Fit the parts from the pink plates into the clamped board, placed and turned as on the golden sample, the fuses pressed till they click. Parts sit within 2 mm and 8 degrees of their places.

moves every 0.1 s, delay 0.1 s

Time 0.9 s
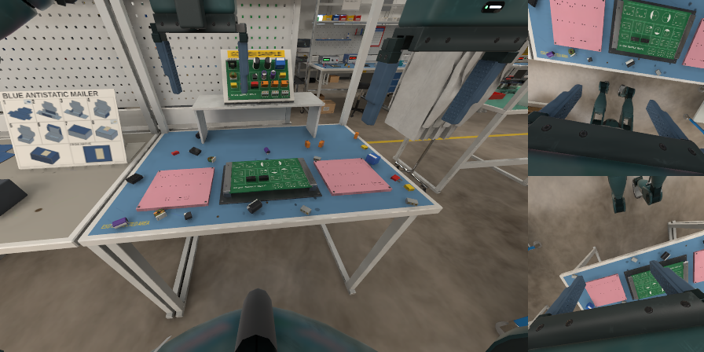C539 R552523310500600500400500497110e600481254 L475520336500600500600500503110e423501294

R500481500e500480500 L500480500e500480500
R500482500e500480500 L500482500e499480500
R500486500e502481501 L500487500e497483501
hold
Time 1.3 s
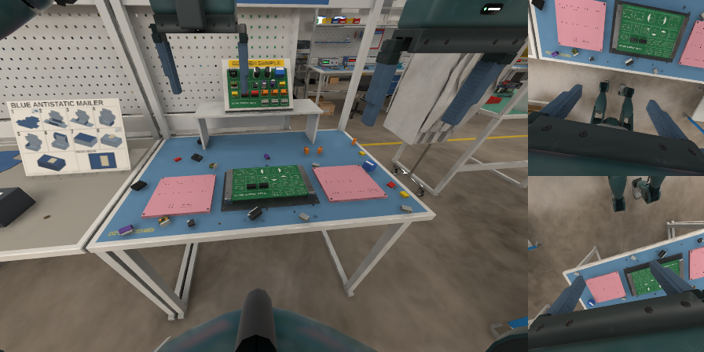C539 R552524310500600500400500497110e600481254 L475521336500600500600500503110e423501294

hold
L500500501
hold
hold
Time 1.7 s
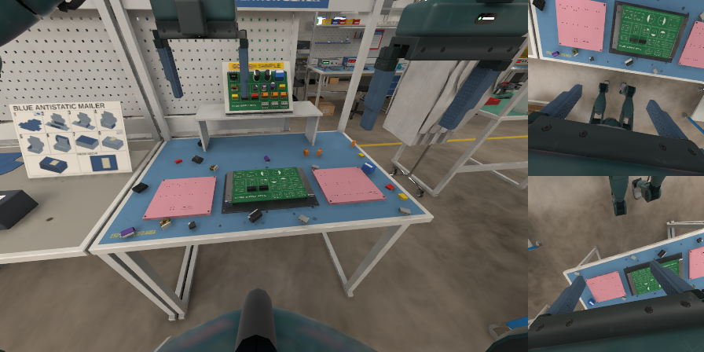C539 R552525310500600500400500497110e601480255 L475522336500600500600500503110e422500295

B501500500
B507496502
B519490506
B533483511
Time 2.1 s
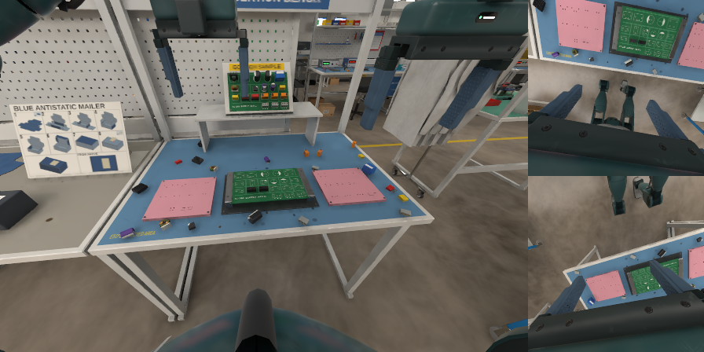C539 R552525310501600500400501497110e601480254 L475521336501600500600499503110e422500295

B543478514
B549475515
B549474515
B545476514
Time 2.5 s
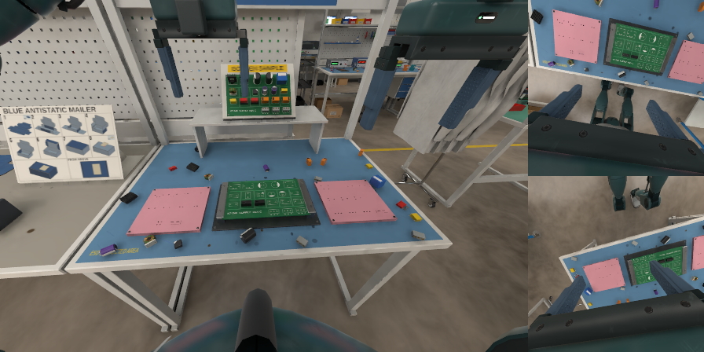C539 R552525310500600500400500497110e601480254 L475522336500600500600500503110e422500295

B537481512
B525487508
B511494504
hold
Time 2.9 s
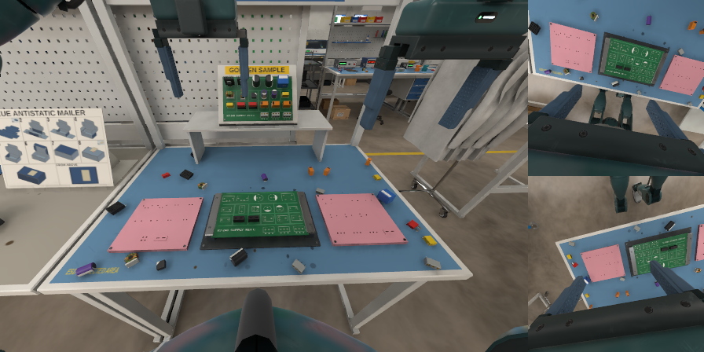C539 R552525310500600499400500497110e600480253 L475522336500600499600500503110e422500293

hold
hold
hold
hold
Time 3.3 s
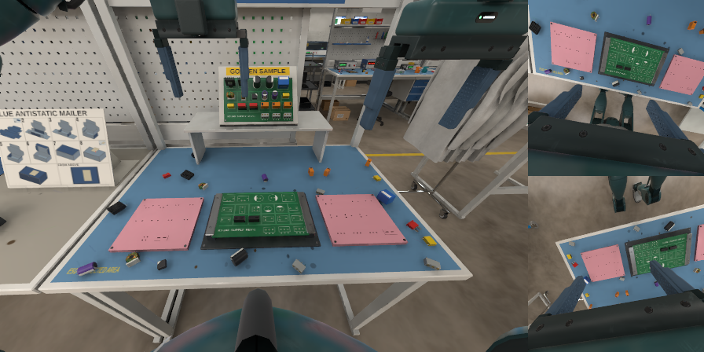C539 R552525310500600500400500497110e601480255 L475522336500600500600500503110e422500295

hold
hold
R500500501
R501500503501500501500
R502501506503501501500
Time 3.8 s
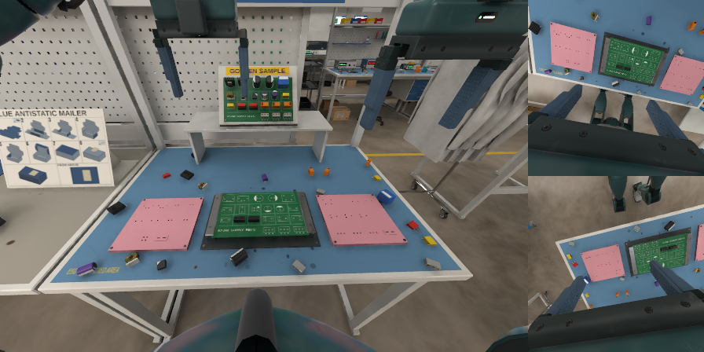C539 R552525310500600500400500497110e601480255 L475522336500600500600500503110e422500295

R504501509505501502500
R505501513506501502500
R506501517508501503500e504502496
R508501521509501504500e505502495
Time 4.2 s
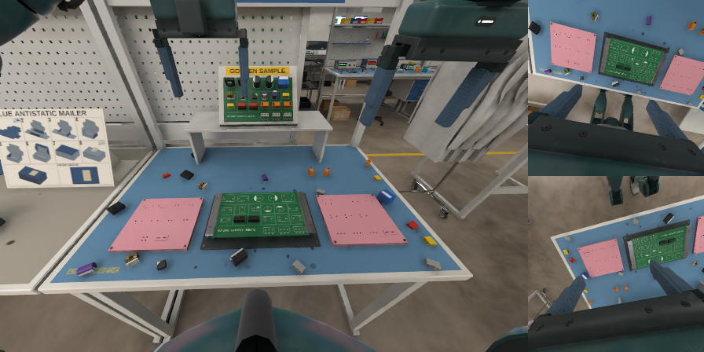C539 R554525314498600506400498498110e603481254 L475522336500600500600500503110e422500295

R510500523511501504500e507504495
R512499526513502504500e509506495
R515498529515502504500e510507494
R518497532516501504500e511508494
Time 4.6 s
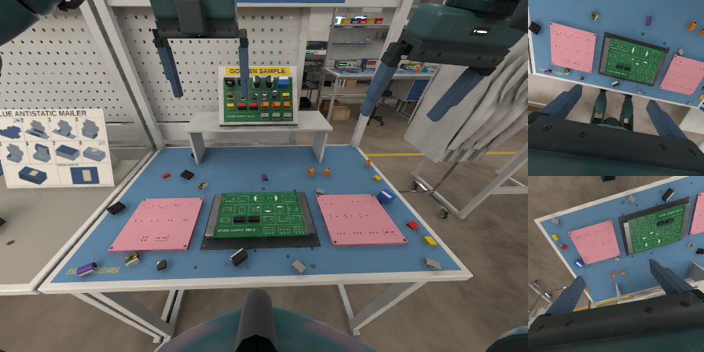C539 R558526324492597522400492500110e606483252 L475522336500600500600500503110e422500295

R520495533517501504500e512509493
R522493535519501503500e512510493
R524492535521500502500e513511492
R527490535522500502500e514513491
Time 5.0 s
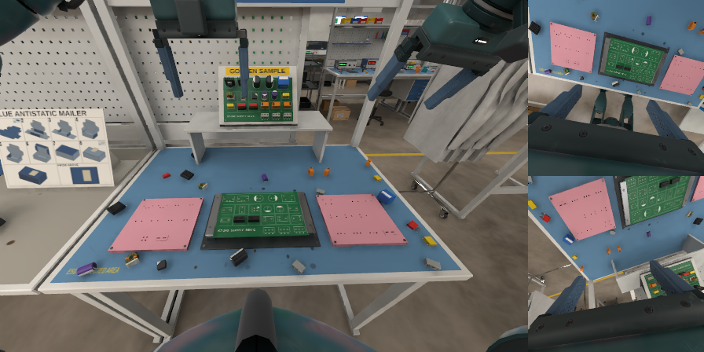C539 R566524339487588547401486498110e611487249 L475522336500600500600500503110e422500295

R529489534522499501500e514514492
R531488533523499500500e514515492
R532486530525498499500e515517491
R531485527525497498500e515518491
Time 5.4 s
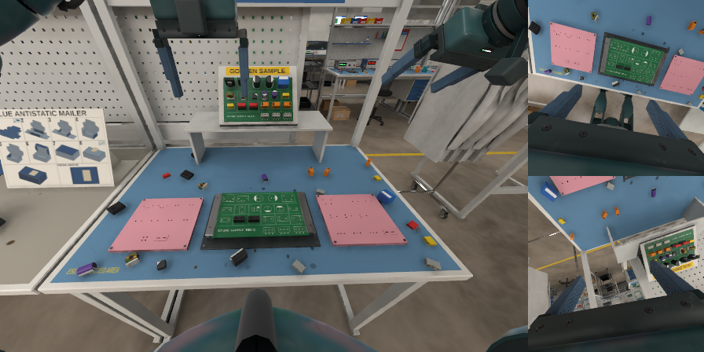C539 R579519354485567572401486493110e617493246 L475522336500600500600500503110e422500295

R530486523525497496500e514519492
R529487519526496495500e514521492
R525487514526495494500e513522492
R521489509526494493500e513523492
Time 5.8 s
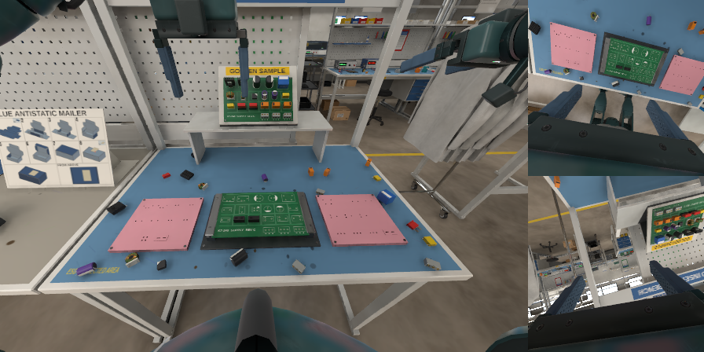C539 R592513364483536592402495483110e623502243 L475522336501600500600499503110e422500295

R515491504526493493500e512523494
R512493499526492492500e511524495
R511493494527492489500e511528495
R513493488529492485500e511533495
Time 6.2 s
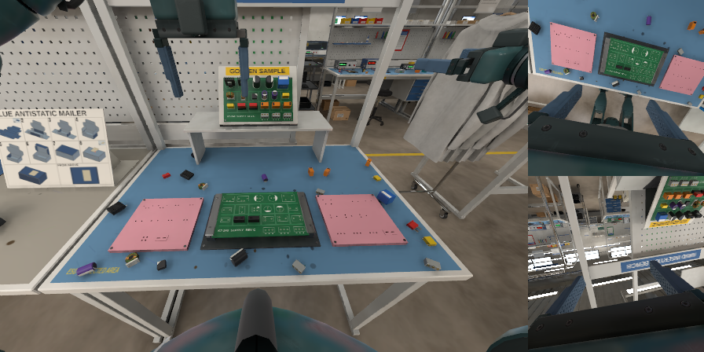C539 R600509366473496596405519474110e629515239 L475522336500600500600500503110e422500295

R510497483530492482500
R501505480529491480500e509538498
R493513479527490479500e507538501
R489520481524491477500e504533505
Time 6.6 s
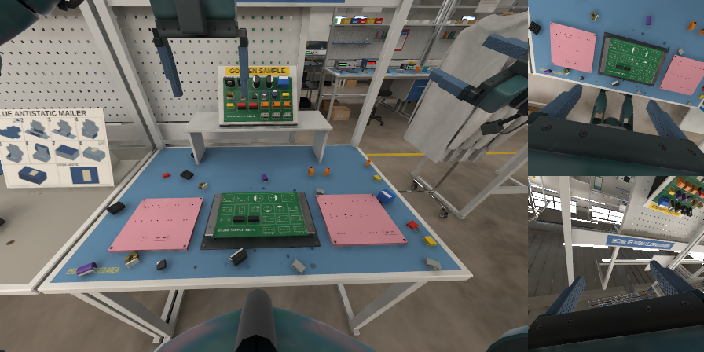C539 R602510359456466583419555479110e633531239 L475522336500600500600500503110e422500295

R489525486520493476500e502527507
R490528492516495475500
R489533496514495474500e500525511
R486538498513494473500e498523514 Le499498499
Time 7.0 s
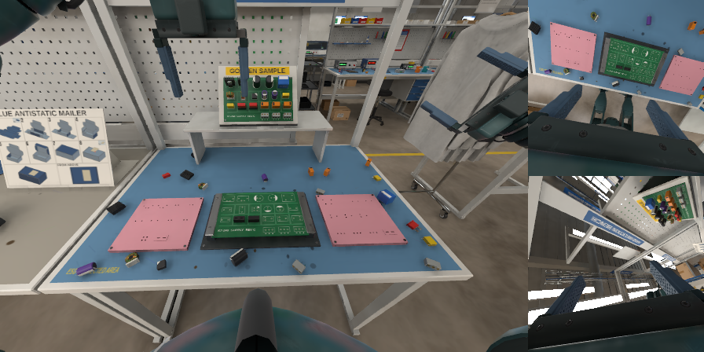C539 R597521354435465567448585493110e633542242 L475522336500600500600500503110e422500295

R483542500511492473500e497519516
R481546501510491472500e496517518
R480549502508490472500e495514520
R482550502506489472500
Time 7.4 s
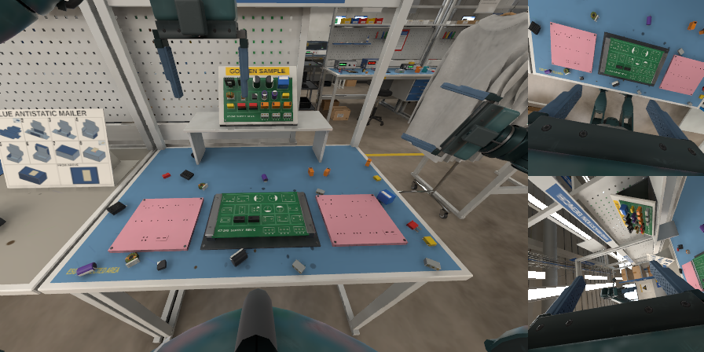C539 R590537354419483556482598504110e632548248 L475522336500600500600500503110e422500295

R484551502505489472500
R487551503504488472500e492507522
R490549503503487472500e492501523
R494546503502488472500
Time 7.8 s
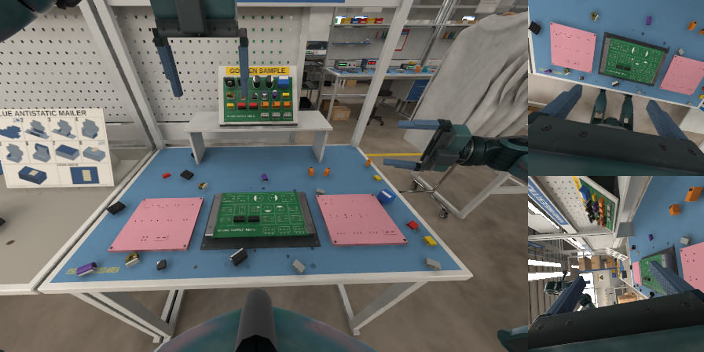C539 R583559355410516541522597513110e629553258 L475521336500600500600500503110e422500295

R499544503501488472500
R504539503500488473500
R509534503499489473500e491493520
R513529503499490474500
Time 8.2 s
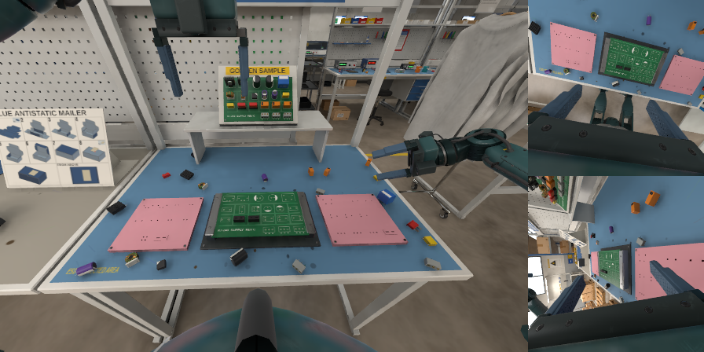C539 R582580357420556523560576524110e624552270 L475521336500600500600500503110e422500294

R516523503499490475500
R519519504498491476500
R521513504498493477500
R522509504497494478500
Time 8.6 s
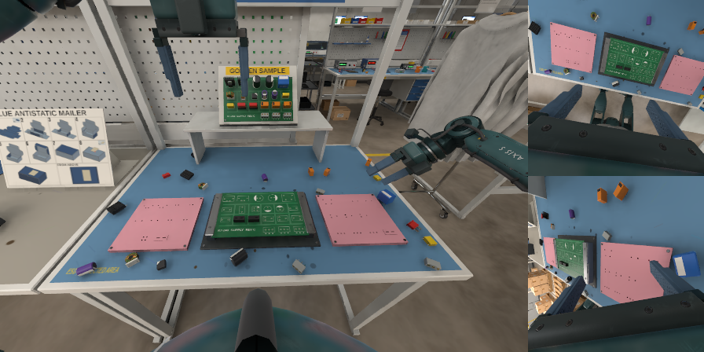C539 R588588359441580513578553532110e621550276 L475521336500600500600500503110e422500294

R522505504497494479500
R522501504497495481500
R522497503498496482500
R520495503498497484500e494487509
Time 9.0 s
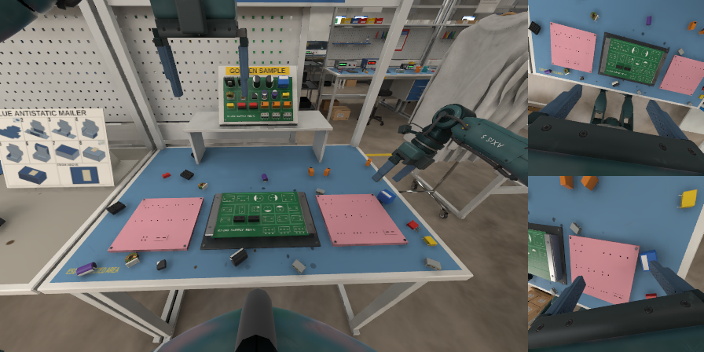C539 R598591360468595506589528537110e617546282 L475521336500600500600500503110e422500294

R518494502498498486500
R516493502498498488500
R514493502498499489500
R512494501499499491500
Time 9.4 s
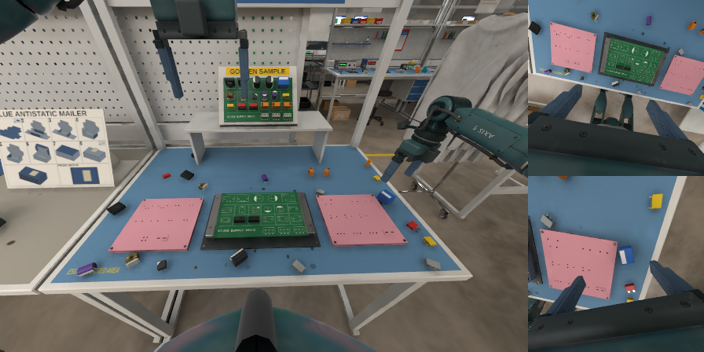C539 R606589362489599502591509540110e615542285 L475522336500600500600500503110e422500295

R509495501500499494500
R506497500499500496500
R503498501499500497500
hold
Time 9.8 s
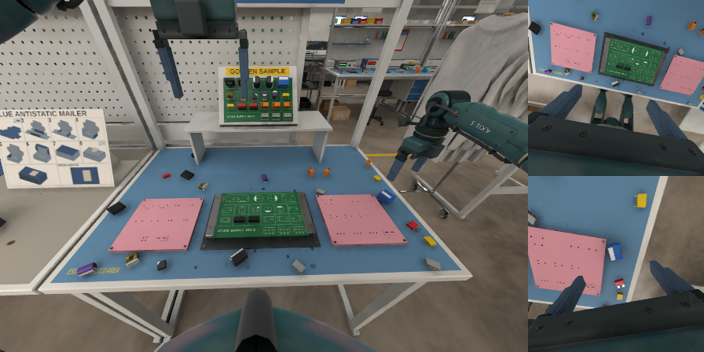C539 R610587362499600501591500541110e614540287 L475522336500600500600500503110e422500295

hold
R500502500500500500460 L500501499500500500460
R500509499500500501460 L501508497500503500460
R499519499500500501460 L502518495500506500460e491501497
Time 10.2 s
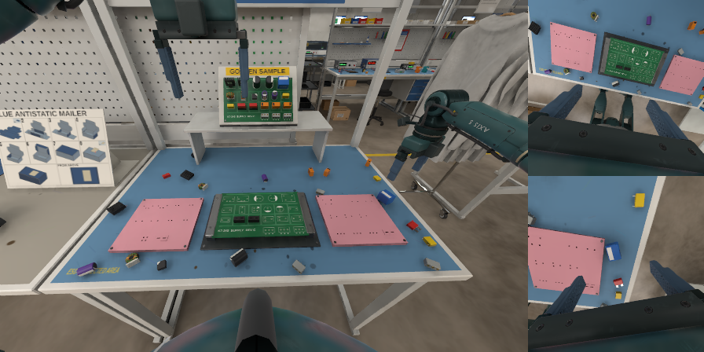C539 R611587362501600500591499541109e613540287 L475522336500600500600500503106e422500295

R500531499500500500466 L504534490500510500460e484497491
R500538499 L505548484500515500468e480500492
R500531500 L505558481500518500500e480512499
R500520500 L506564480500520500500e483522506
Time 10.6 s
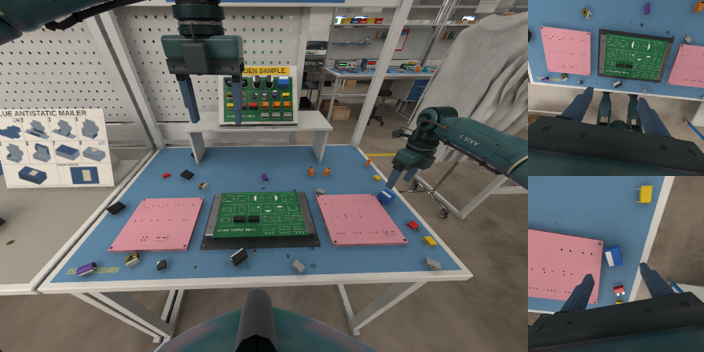C539 R610599362500600500591500541073e614545286 L476536331500600500599500488070e416500292

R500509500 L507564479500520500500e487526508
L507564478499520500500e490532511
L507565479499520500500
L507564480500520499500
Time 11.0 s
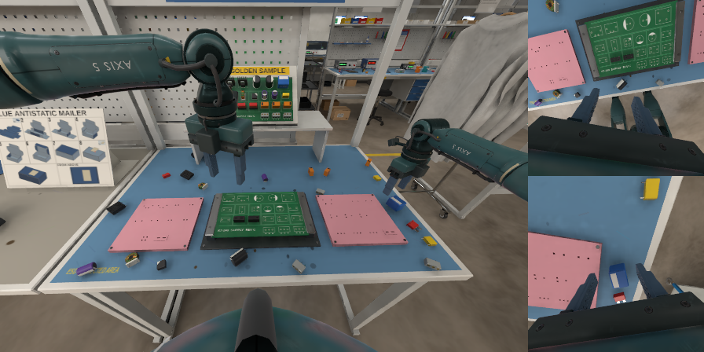C539 R610604362500600500591500541066e614547286 L479564322500600500591500458056e410512296

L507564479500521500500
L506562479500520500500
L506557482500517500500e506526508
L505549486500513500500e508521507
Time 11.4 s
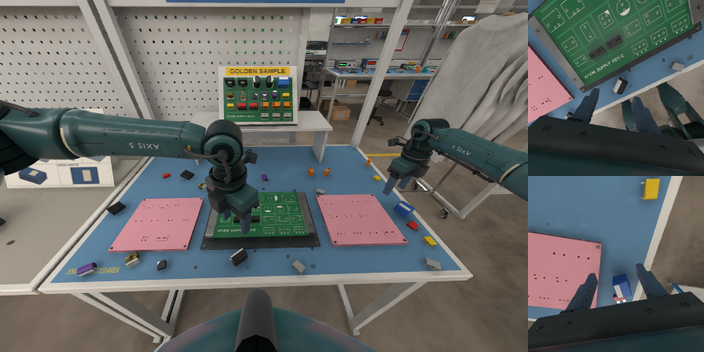C539 R610604362500600500591500541066e614547286 L482592313500600500574500433056e410526300

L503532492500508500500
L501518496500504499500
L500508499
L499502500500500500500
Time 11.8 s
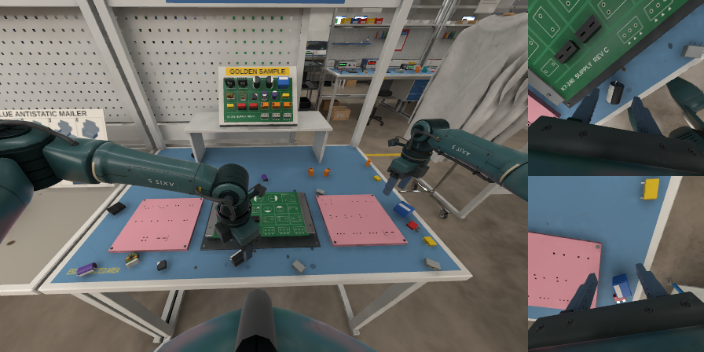C539 R610604362500600500591500541066e614547286 L484608309500600500564500423056e412534302

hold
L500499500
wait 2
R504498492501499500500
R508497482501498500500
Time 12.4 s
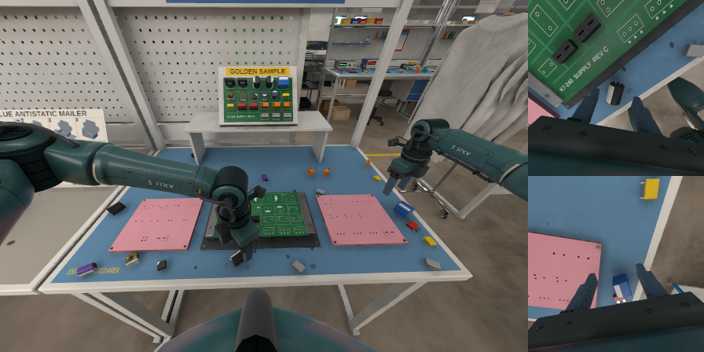C539 R610604362500600500591500541066e614547286 L484609309500600500564500423056e412534302

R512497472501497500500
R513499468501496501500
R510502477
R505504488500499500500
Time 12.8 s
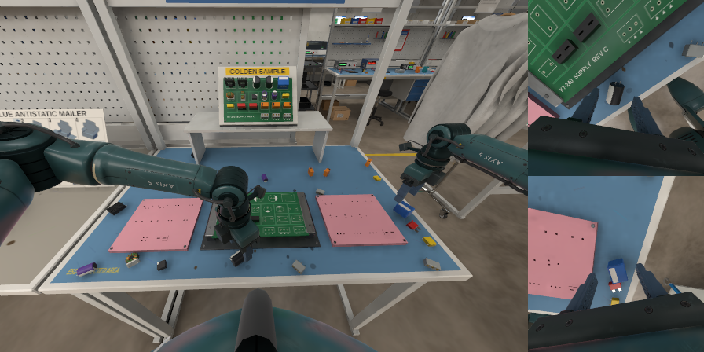C539 R615603351500600502589499545066e622546274 L484609309500600500564500423056e412534302

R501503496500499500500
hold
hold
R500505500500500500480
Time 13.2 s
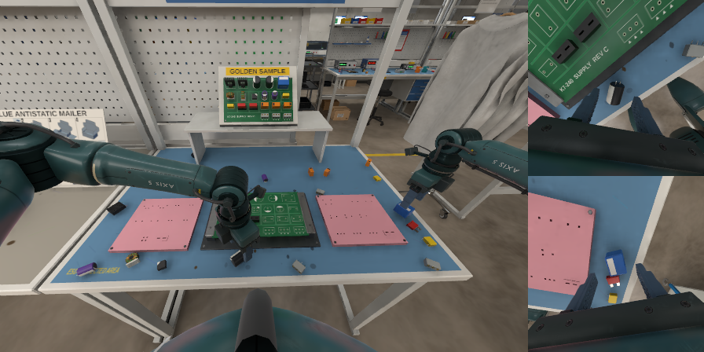C539 R617604348500600503589499546066e624546271 L484609309500600500564500423056e412534302

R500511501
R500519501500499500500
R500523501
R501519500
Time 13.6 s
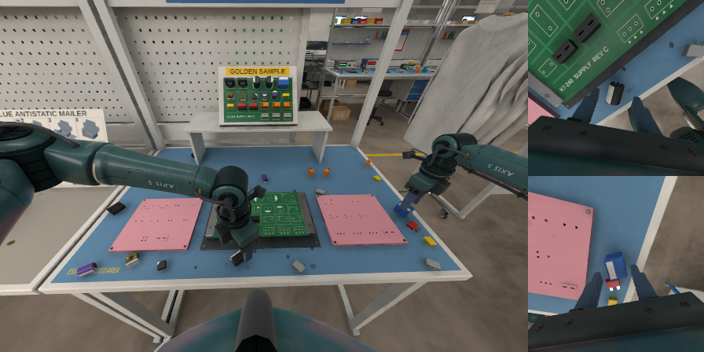C539 R616609348500600503588499547046e624547272 L484609309500600500564500423056e412534302

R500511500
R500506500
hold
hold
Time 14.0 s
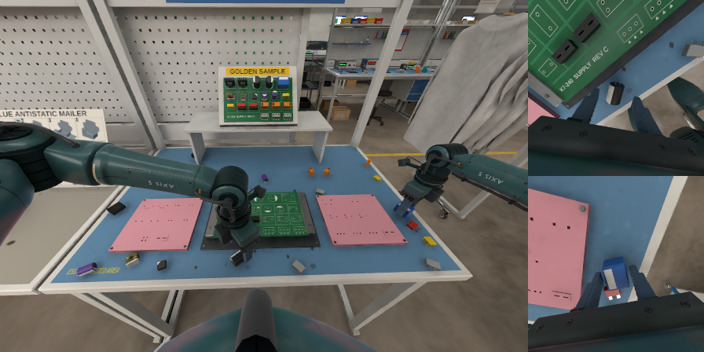C539 R617615348500600503588499547046e623549272 L484609309500600500564500423056e412534302

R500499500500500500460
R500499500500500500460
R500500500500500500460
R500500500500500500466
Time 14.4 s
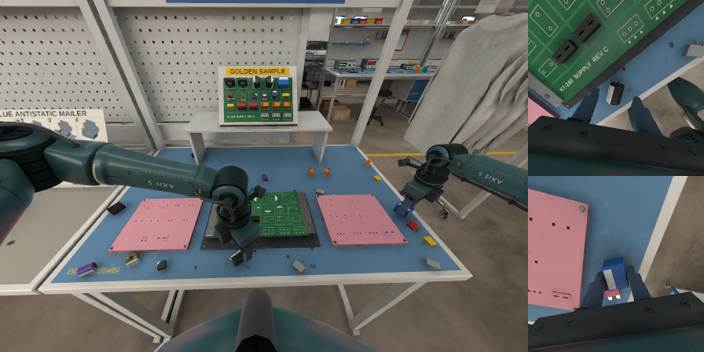C539 R617615348500600503588499547034e623549272 L484609309500600500564500423056e412534302

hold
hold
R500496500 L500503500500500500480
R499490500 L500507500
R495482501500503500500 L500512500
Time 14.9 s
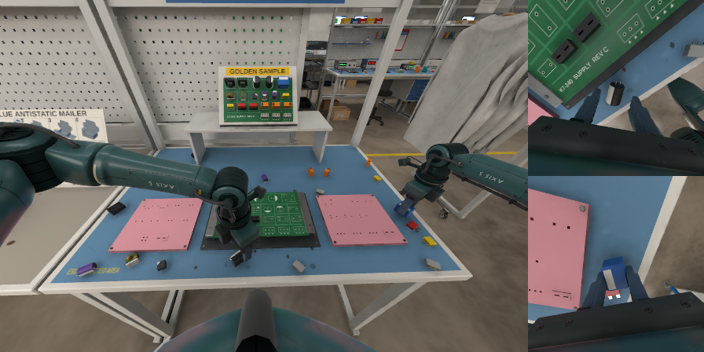C539 R617614348500600503588499547033e623549272 L484610309500600500564500423047e412534302

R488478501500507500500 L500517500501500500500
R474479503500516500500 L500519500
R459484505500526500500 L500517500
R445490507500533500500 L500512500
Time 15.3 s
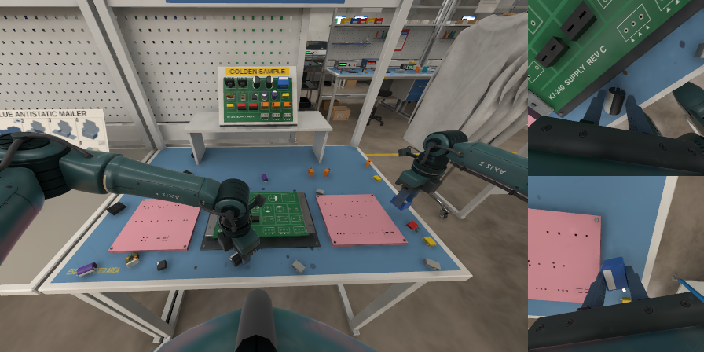C539 R608606349500600503595499530033e623547273 L484617309500600501564501423036e413538303

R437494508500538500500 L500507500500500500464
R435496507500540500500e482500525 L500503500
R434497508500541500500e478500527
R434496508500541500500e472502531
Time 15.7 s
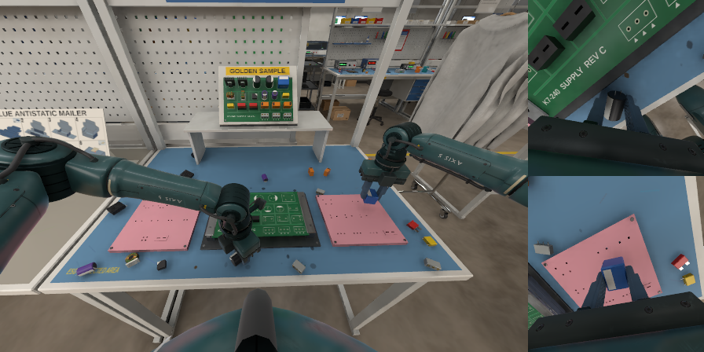C539 R577602353500600503594501466033e614547285 L484619309500600501564501423028e413540303

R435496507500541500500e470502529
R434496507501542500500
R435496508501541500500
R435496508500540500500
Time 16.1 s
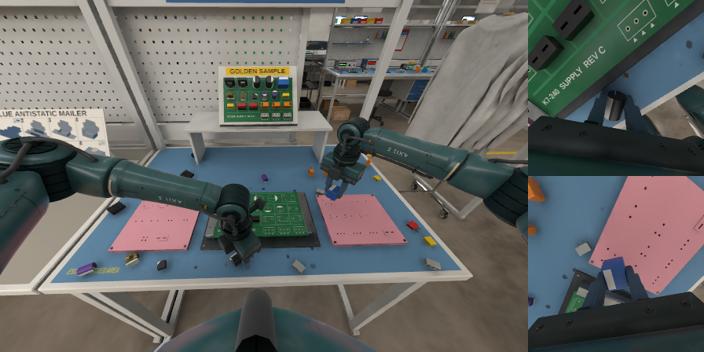C539 R551601355500600502563502422033e604548295 L484619309500600501564501423028e413540303

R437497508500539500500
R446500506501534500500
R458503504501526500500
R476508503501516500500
